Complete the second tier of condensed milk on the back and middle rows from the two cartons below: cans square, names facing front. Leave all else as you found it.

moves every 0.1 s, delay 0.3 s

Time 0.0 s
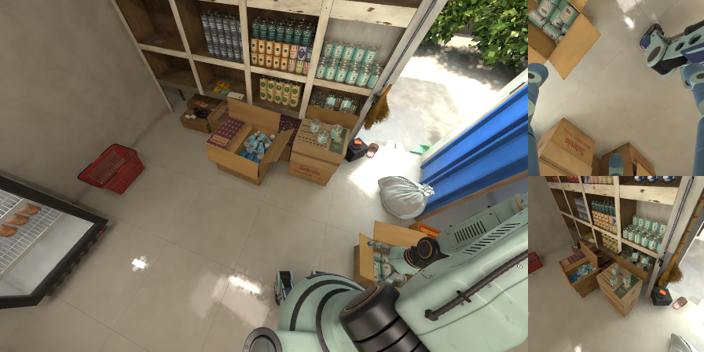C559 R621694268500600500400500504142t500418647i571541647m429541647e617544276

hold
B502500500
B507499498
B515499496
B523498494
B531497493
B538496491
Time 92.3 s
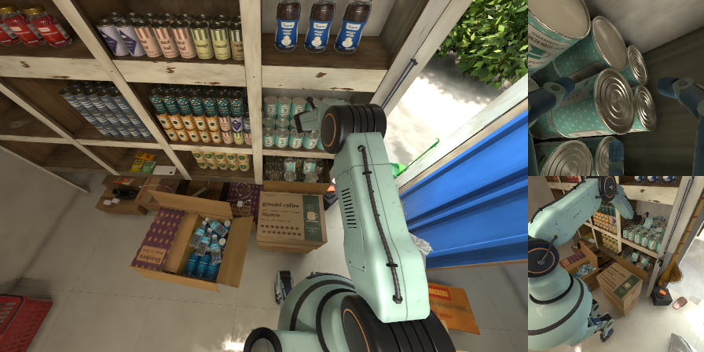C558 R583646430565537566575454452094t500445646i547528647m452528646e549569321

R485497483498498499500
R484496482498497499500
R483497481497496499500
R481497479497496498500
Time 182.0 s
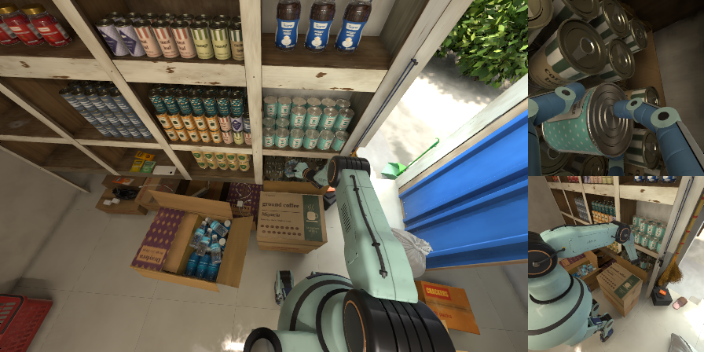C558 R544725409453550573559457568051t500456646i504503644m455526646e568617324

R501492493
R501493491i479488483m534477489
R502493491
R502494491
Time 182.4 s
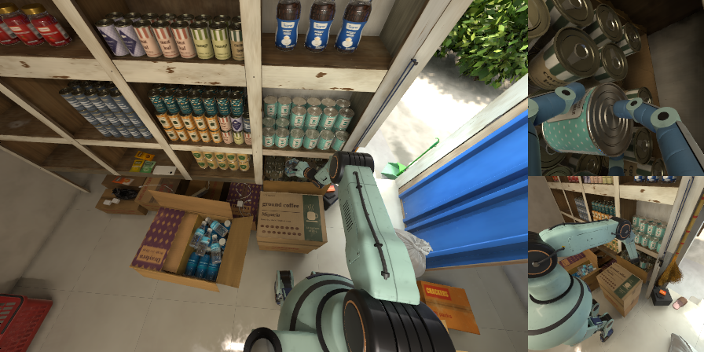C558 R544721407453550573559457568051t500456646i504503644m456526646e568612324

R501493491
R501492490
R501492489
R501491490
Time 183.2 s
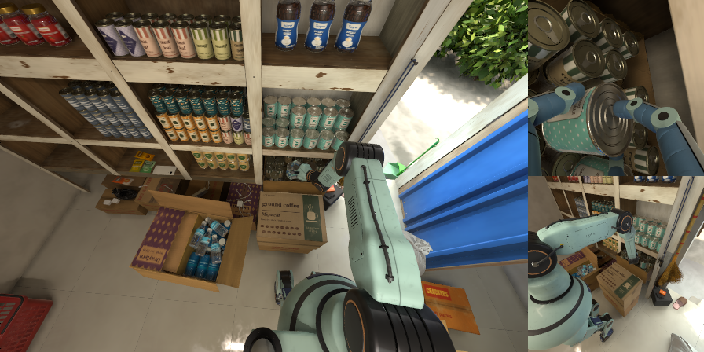C558 R545715399453550573559457568051t500456646i504503644m455526646e569602325

R501489492
R500488494i481489485
R500487496
R500487496
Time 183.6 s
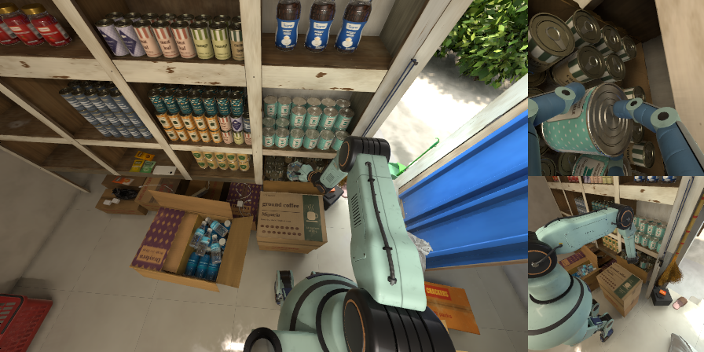C558 R546711394453550573559457568051t500456646i504503644m455526646e570597325

R500487496
R500488494i481490486
R501491491
R501493487
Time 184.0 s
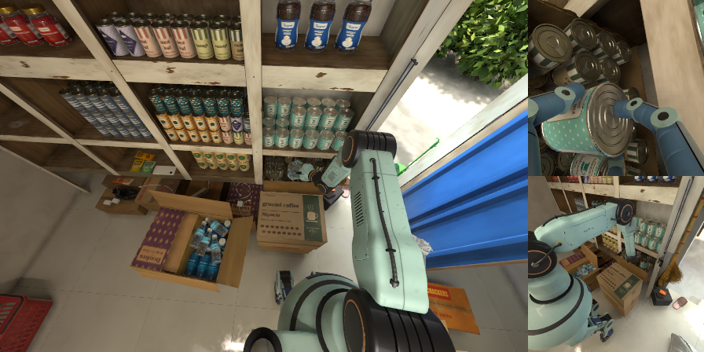C558 R545706393453550573559457568051t500456646i504503644m455526646e570591325

R501494484
R501495483i482490487m533476488
R501497484
R500497487
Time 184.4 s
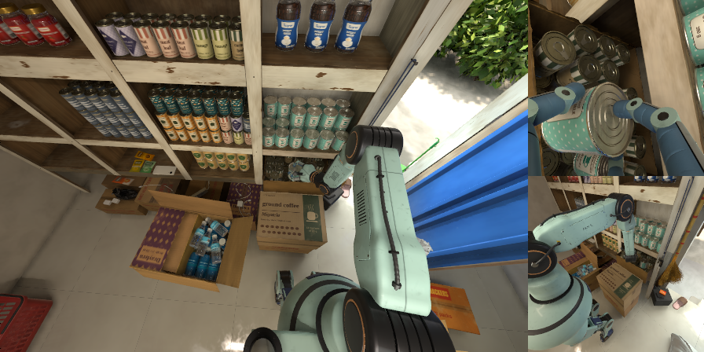C558 R546702388453550573559457568051t500456646i504503644m455526646e571587324

R500497491
R500498494i483491488
hold
hold
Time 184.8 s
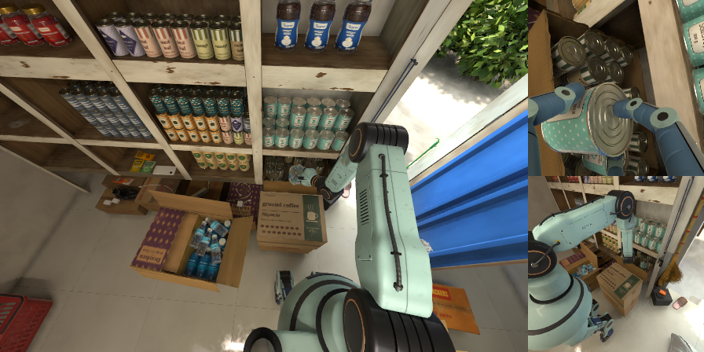C558 R546701382453550573559457568051t500456646i504503645m455525646e572584323

hold
R501500496501499500500
R501500492501499501500t500527492i484491489m533475488
R501501486502499502500
R501501480504498502500
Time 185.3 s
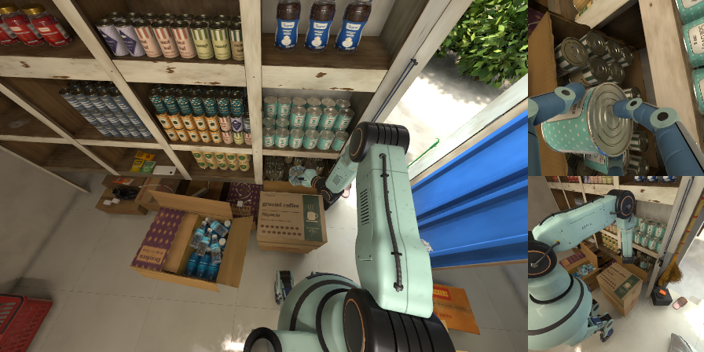C558 R546701381453550573559457568051t500456646i504503645m455525646e572584323

R501503473505497503500
R501505470505496504500i485492490
R501510470504496503500
R501515472504495503500
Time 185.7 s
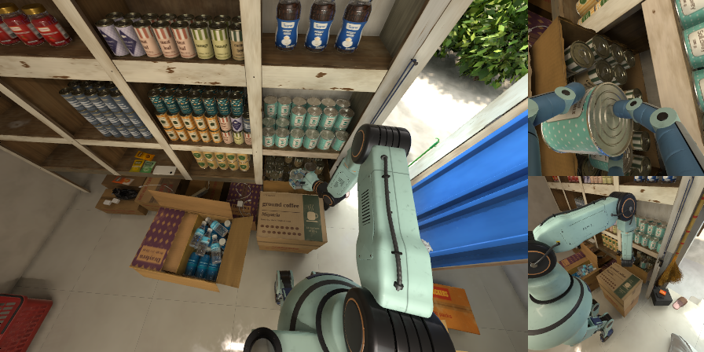C558 R546702375450546573559456568051t500456646i504503645m455525646e575586323

R501521476503495502500
R502525480502496501500
R502528483501496501500i486492491
R501529486500496500500
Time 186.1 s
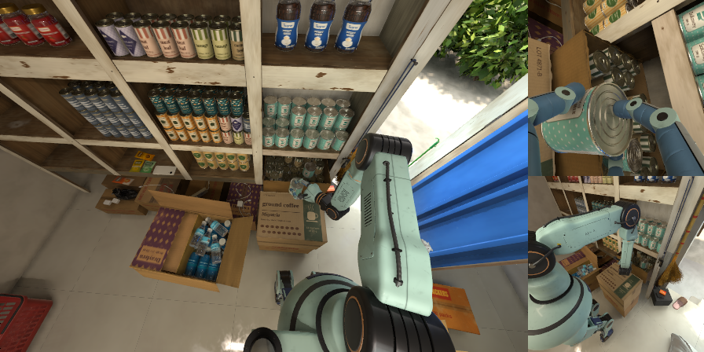C558 R546706363444539573557454568051t500456646i504503645m455525646e581595323

R501527490500497500500
R501526492499498500500
R501522495
R501520497
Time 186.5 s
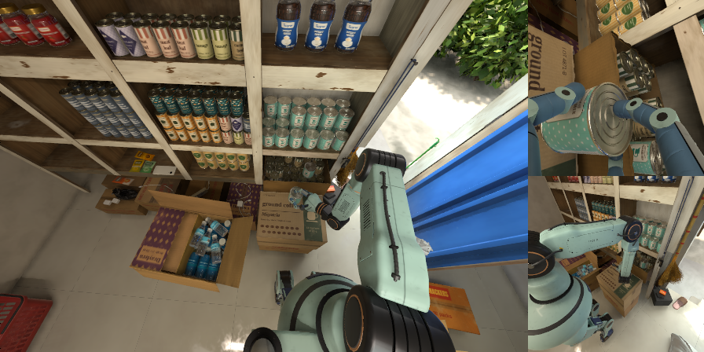C558 R547718355439537570553453571051t500456646i504503645m455525646e585608321

R500518499
R500516500
R500512500
R500510500
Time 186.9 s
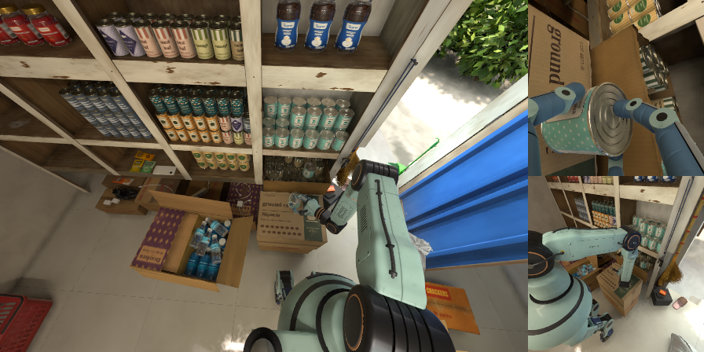C558 R547728353437537569552454572051t500456646i504503645m455525646e586618319

R500507500
R500505500t499528491i487492491
R500504500
R500503500
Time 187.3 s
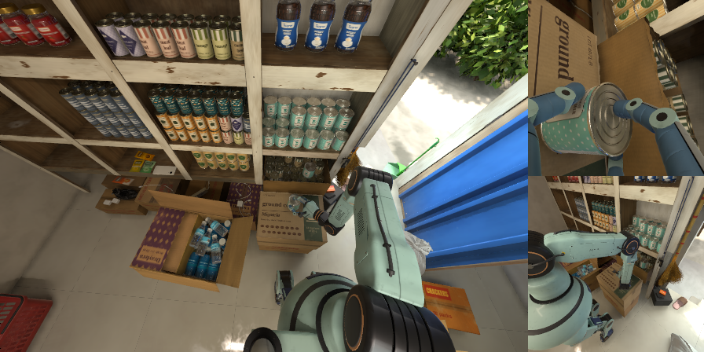C558 R547734353438537569552454572051t500456646i504503645m455525646e586624318

R500502499t499527492m532476488
Rt499526492i487492491m533475487
hold
hold
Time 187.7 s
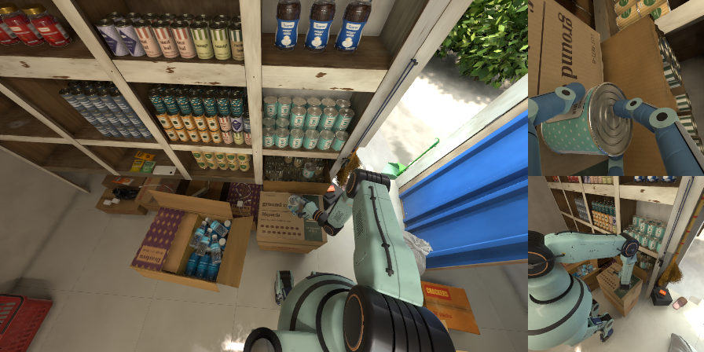C558 R547737353438537569552454572051t500456646i504503645m455526646e585626317

R500501500t500514497i493496496m517486496
Rt500501500i499500500m500500501
Rt500498500i502501500m498501500
Rt500496500i503502500m497502500
Rt500490500i515508500m492504500
Rt500479500i532519500m481509500
Rt500486500i543525500m487506500
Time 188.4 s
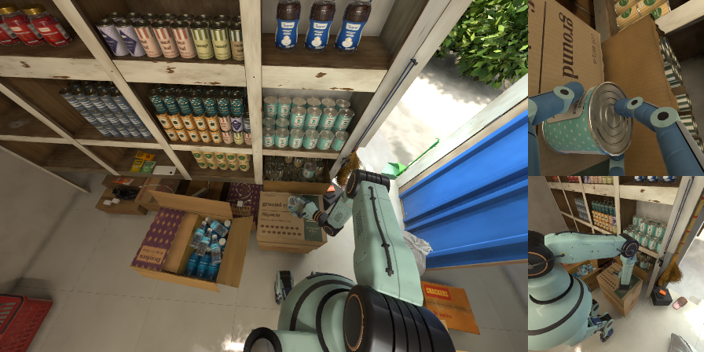C558 R547737353438537569552454572055t500454646i506504646m455528647e585627317

Rt500496500i531518500m496501499
Rt500506500m505497499
Rm507496500
Rm508496500
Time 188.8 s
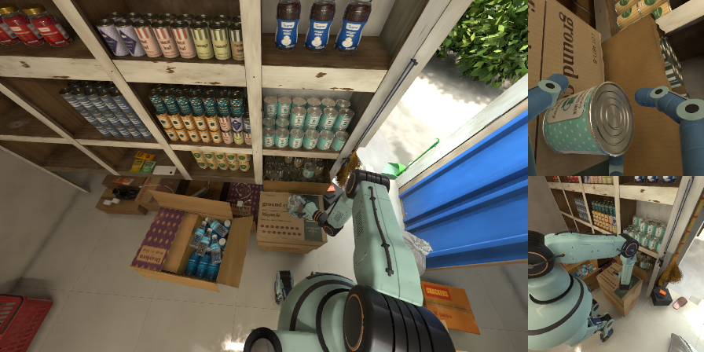C558 R547737353438537569552454572099t500436646i534520647m440535647e585627317

hold
hold
hold
R500500500500501500500
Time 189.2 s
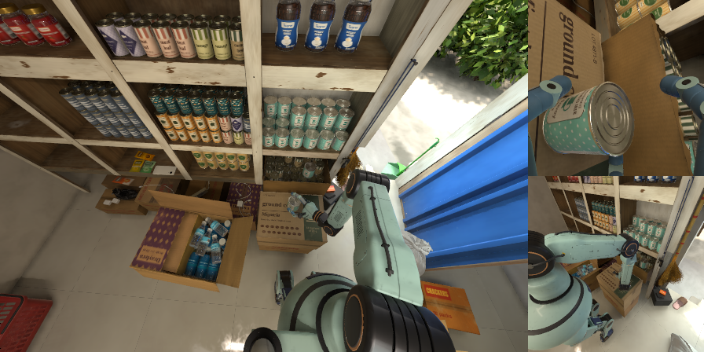C558 R547737353438538569552454572102t500442646i550529646m446531646e585627317

R500500500500502500500
R500500501500504499500
R500501501499506499500
R500501500498508499500
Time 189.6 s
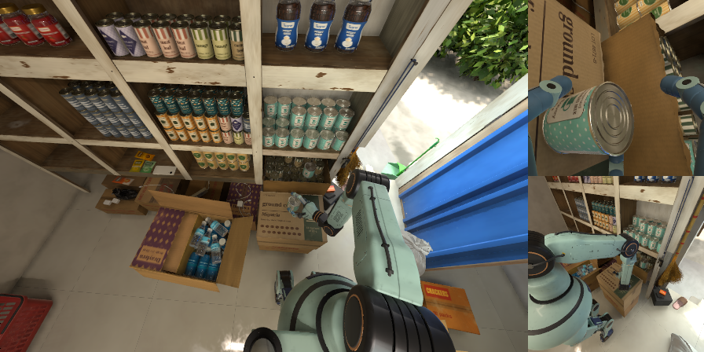C558 R547737353438538569552454572100t500442646i550529646m450529646e585627317

R500501500498510499500
R499501500499511499500
R499501500499512499500
R499501500498512499500
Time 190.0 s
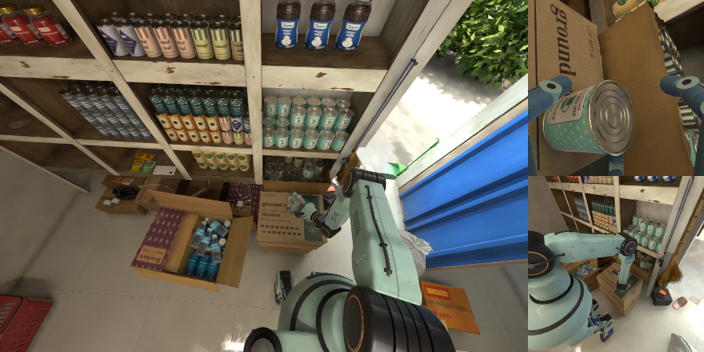C558 R547737353446540574559455567100t500442646i550529646m450529646e583626318

R499500501498512499500
R499501501498512499500
R499501501498512499500
R499501500498512499500
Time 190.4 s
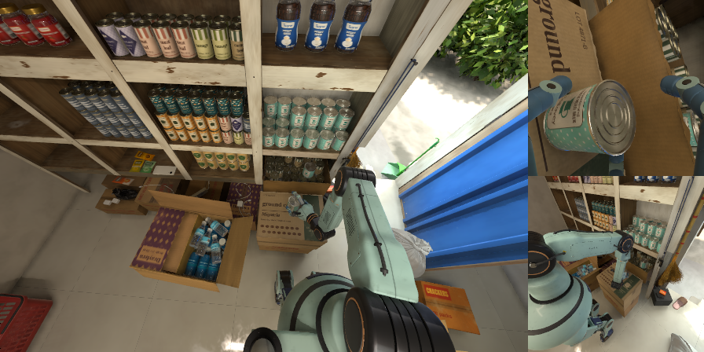C558 R547738354460542581569455557100t500442646i550529646m450529646e576626320

R499500500498511499500
R499500501499509499500
R499501501499508499500
R499501500499506499500
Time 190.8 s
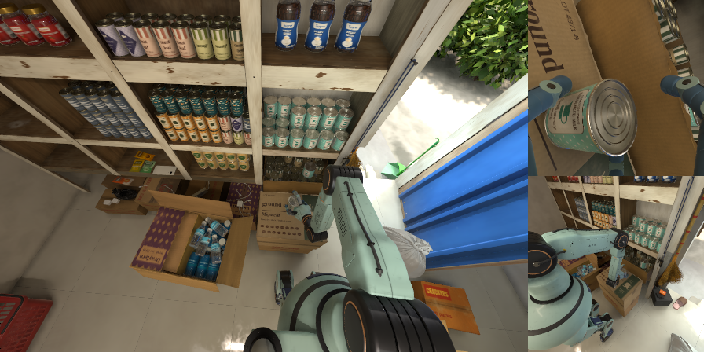C558 R547738354475545586577456546100t500442646i550529646m450529646e566626322

hold
R500500500500501500500
R500500500500501500500
R500500500
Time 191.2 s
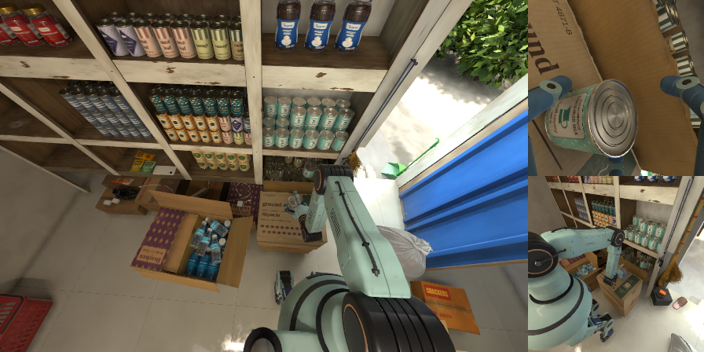C558 R547738354484547587581456539100t500442646i550529646m450529646e559625322

Rt500502500i495497500m505497500
hold
Rt500502500i495497500
Rt500503500i495497500m504497500
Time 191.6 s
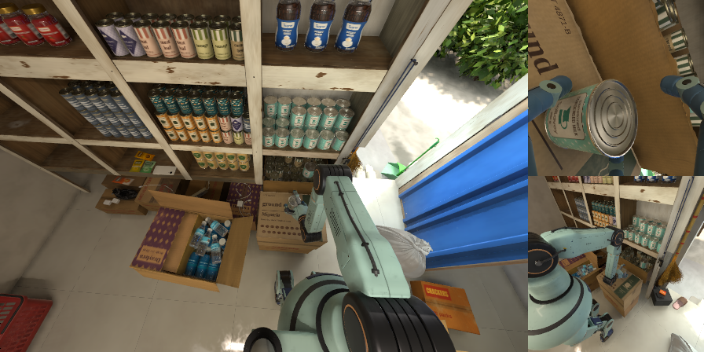C558 R547738354485547587581456538100t500442646i550529646m450529646e558625322

Rt500503500i495497500m504497500
Rt500503500i495497500m504497500
Rt500504500i496497500m501500500
Rt500505500i496497500m499500500
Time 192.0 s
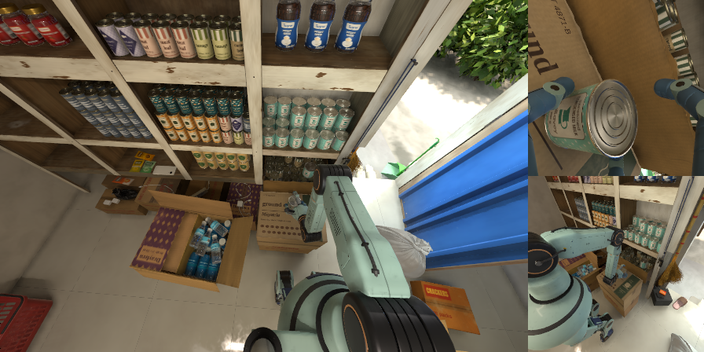C558 R547738354485547587581456538088t500445646i544525646m456526646e558625322

Rt500505500i496498500m499500500
Rt500500501i496498500
Rt500499500i496498500
Ri496498500
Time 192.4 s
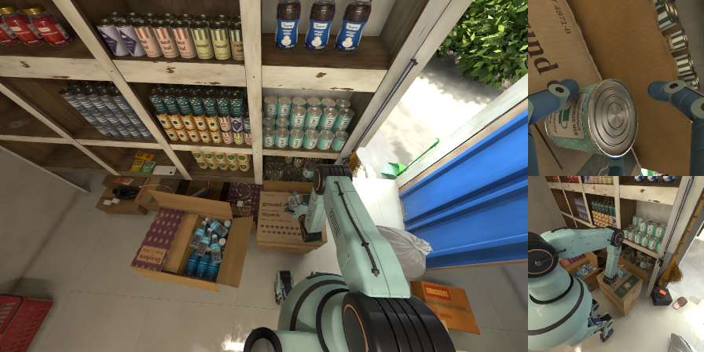C558 R547738354485547587581456538081t500450646i539522646m456526646e558625322

Ri496498500
Ri496498500
Ri496498500
Ri496498500
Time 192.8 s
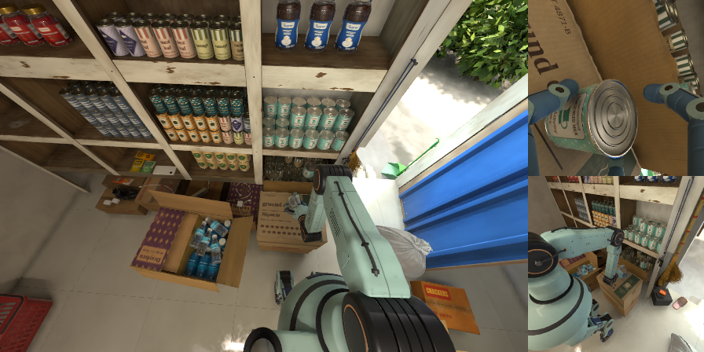C558 R547738354485547587581456538078t500449646i534520646m456526646e558625322

Ri496498500
Ri496498500
Ri496498500
Ri496498500
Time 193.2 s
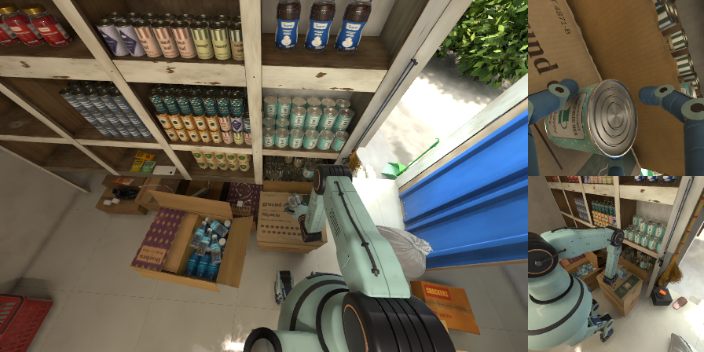C558 R547738354485547587581456538075t500449646i530517646m456526646e558625322

Ri496498500
Ri496498500
Ri497498500
Ri497498500
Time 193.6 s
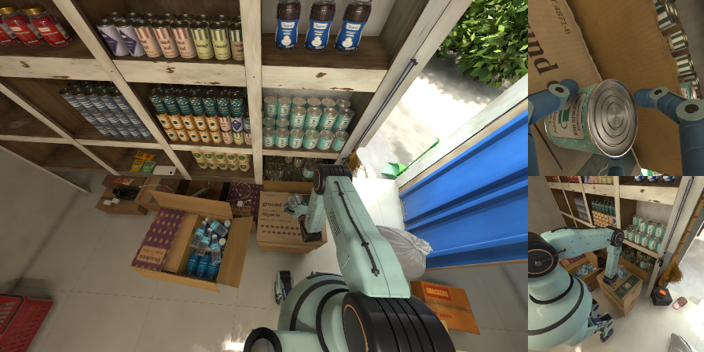C558 R547738354485547587581456538072t500449646i525515646m456526646e558625322

Ri497498500
Ri497498500
Ri496498500
Ri496498500
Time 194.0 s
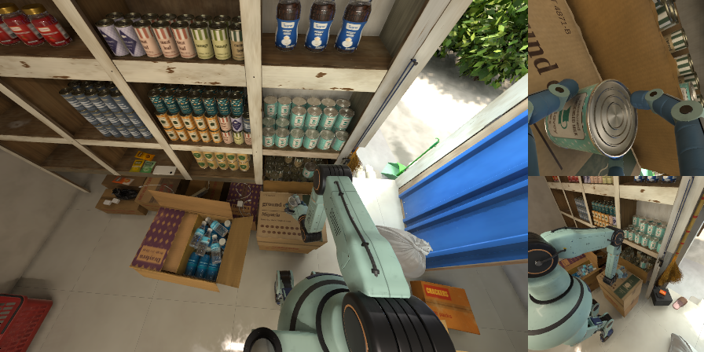C558 R547738354485547587581456538069t500449646i521513646m456526646e558625322

Ri496498500
Ri496497500
Ri496497500
Ri496497500
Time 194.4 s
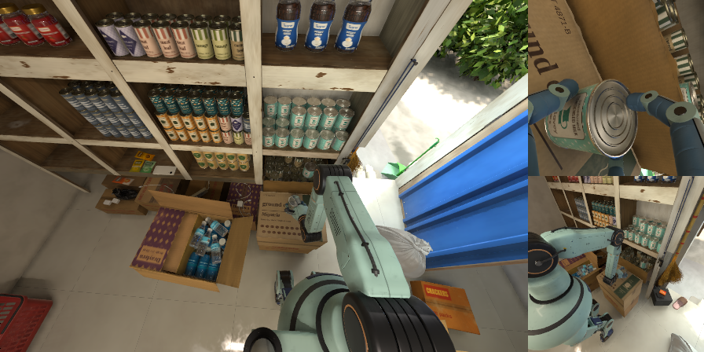C558 R547738354485547587581456538065t500449646i517510646m456526646e558625322

Ri498499500
Rt500511499i489494494m513493499
Rt500522497i478487485m526485494
Rt500529493i471483476m535480488
hold
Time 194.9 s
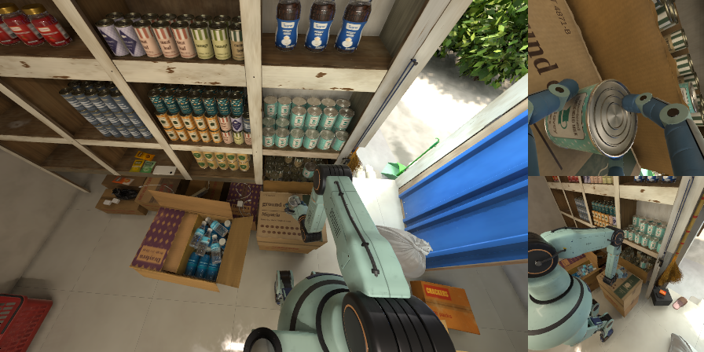C558 R547738354485547587581456538062t500449646i514508647m456525646e558625323

Ri473484478
Ri473484479m533479488
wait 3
R500500500
R500498500
R500496500
R500494501i474485480
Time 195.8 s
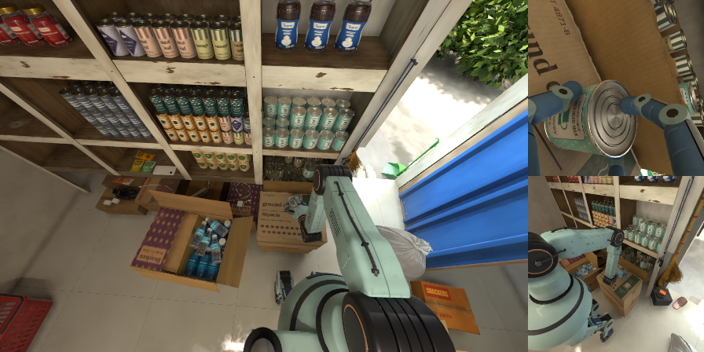C558 R547738354485546587581456538056t500453646i511507645m459525646e558626322

R500492501
R500491500i477486482m534479488
R500491500
R500491500
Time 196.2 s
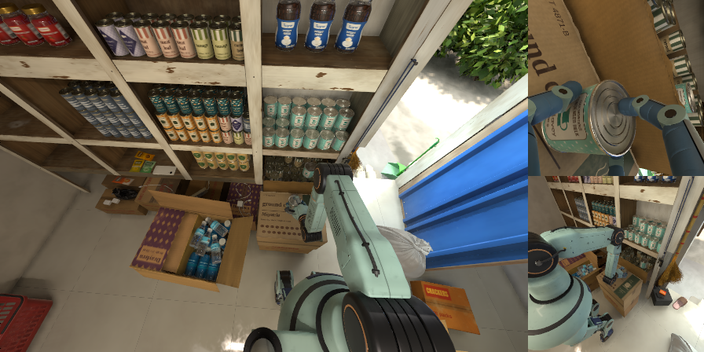C558 R547737354485547587581456538055t500453646i509506645m458525646e558624323

R500491500
R500493499
R500494500
R500496500i477487483m533478488
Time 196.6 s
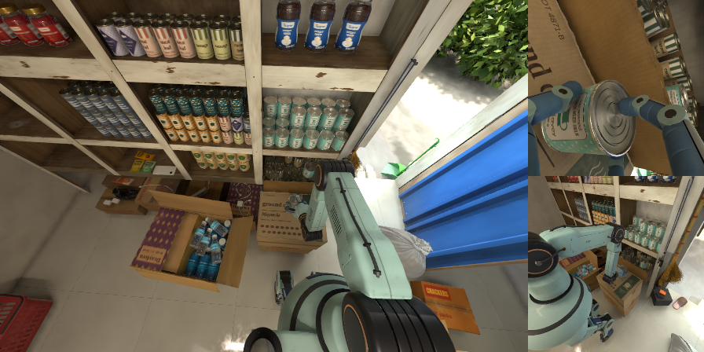C558 R547733354485547587581456538055t500453646i509506645m458525646e558621324

R500497500
hold
hold
hold
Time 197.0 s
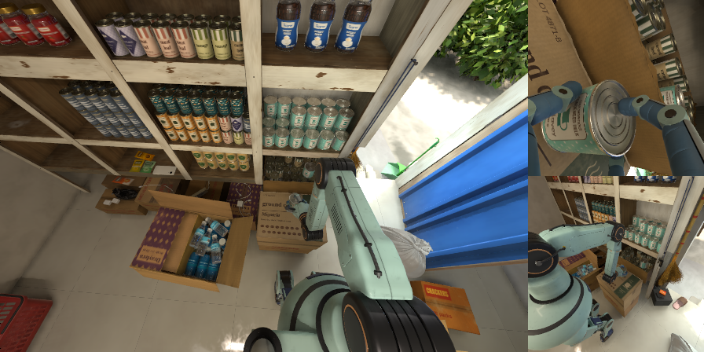C558 R547731354485547587581456538055t500453646i509506645m458524646e558618324

R500496499
R500492499i478487484
R500486499
R500481500
R500474501500499500500
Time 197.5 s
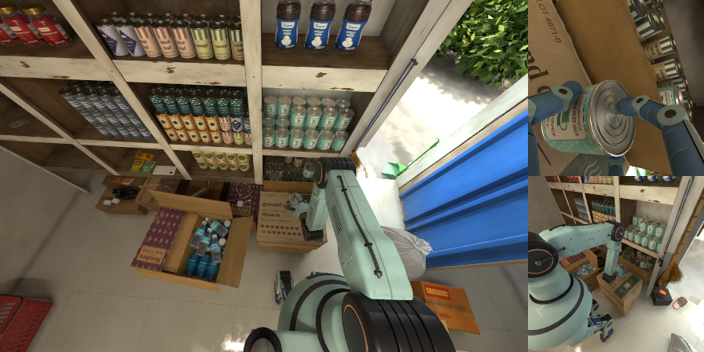C558 R547730354485547587581456538055t500453646i509506645m458524646e558618324

R499468502500498500500
R498464504501497500500
R497463505501496501500
R495461507502494501500i479488485m533477488
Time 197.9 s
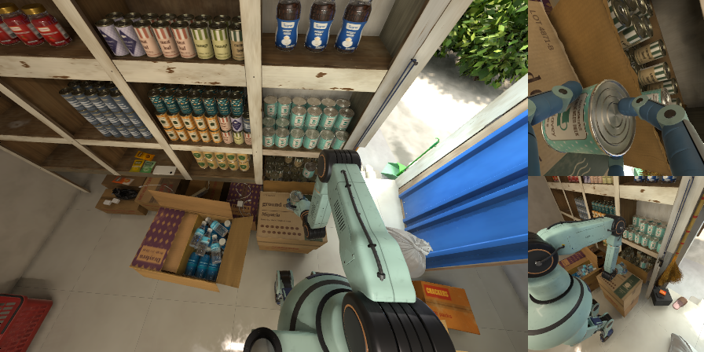C558 R547721354484547587581456539055t500453646i509506645m458524646e558610325

R494460510502493501500
R492462511502492501500
R491462511503491501500
R491461512503490501500
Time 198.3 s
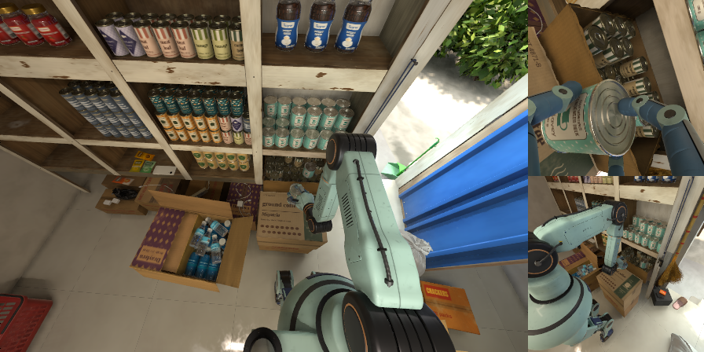C558 R545705357477545586578456544055t500453646i509506645m458524646e560594326

R491461512502490501500
R491461512502490501500
R490461513503490502500
R490463515502491501500
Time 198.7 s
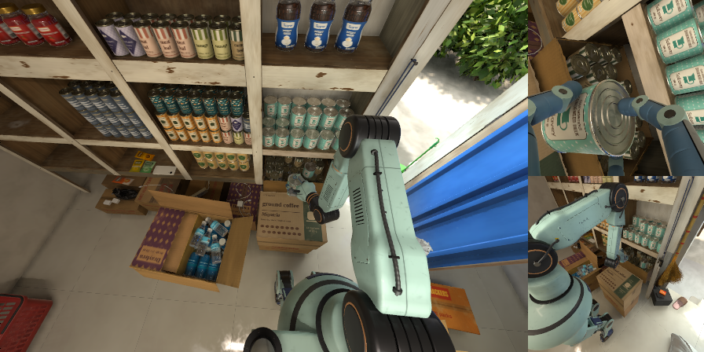C558 R541688362465542584573455552055t500453646i509506645m458524646e563578323

R490464518502491501500
R490465520502491501500i480488486
R490466522501491501500
R489469523500492500500
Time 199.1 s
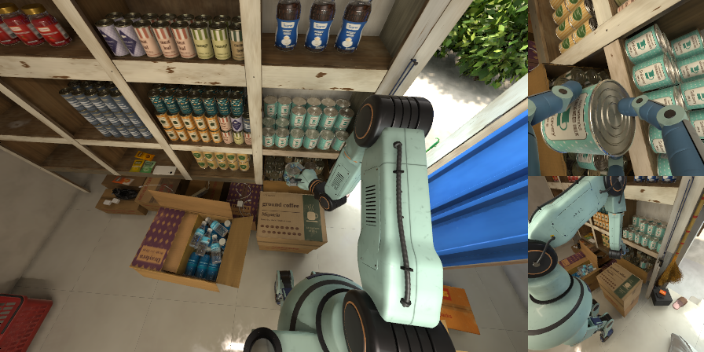C558 R536672368454539579565455561055t500453646i509506645m458524646e565563318

R489469525500492500500
R489469526500492500500
R490470527500492500500
R489473527501493500500i481489487
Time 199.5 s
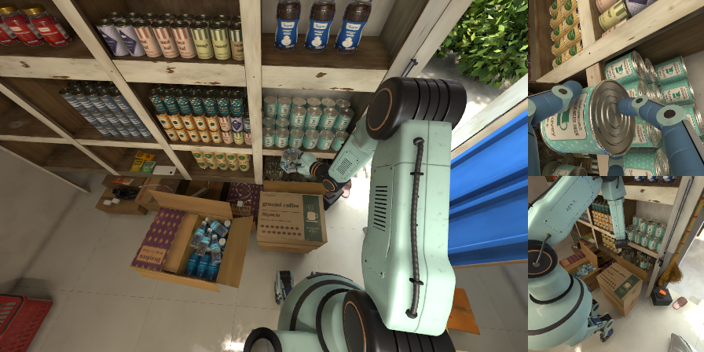C558 R531658377443538573558455568055t500453646i509506645m458524646e564551312

R489478526501494500500
R489482526500495500500
R490486527500497500500
R491492526500498500500
